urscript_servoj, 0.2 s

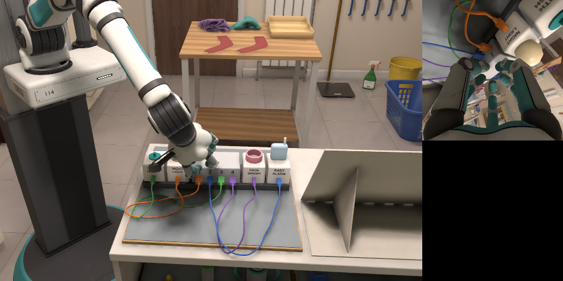R joints 1 52 74 33 75 -133, 648 129 978, -27 54 -80, -37 71 60, 29, tips 0 -23 146, 21 -7 146, 13 18 147, -13 18 146, -21 -7 146. Torso joints 732. Base. Camera 1299 -414 1560, -64 56 -53, 67 75 0
servoj([0.0103, 0.9052, 1.2923, 0.5836, 1.3153, -2.3176])
rq_move(208)
set_thumb([0.000, -0.023, 0.146])
set_index([0.021, -0.007, 0.146])
set_middle([0.013, 0.018, 0.147])
set_ring([-0.013, 0.018, 0.146])
set_little([-0.021, -0.007, 0.146])
set_torso([0.732])
set_base([0.000, 0.000, 0.0000])

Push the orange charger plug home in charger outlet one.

servoj([-0.0405, 0.8593, 1.3175, 0.4988, 1.2716, -2.3659])
rq_move(199)
set_thumb([0.000, -0.026, 0.146])
set_index([0.025, -0.008, 0.146])
set_middle([0.015, 0.021, 0.147])
set_ring([-0.015, 0.021, 0.146])
set_little([-0.025, -0.008, 0.146])
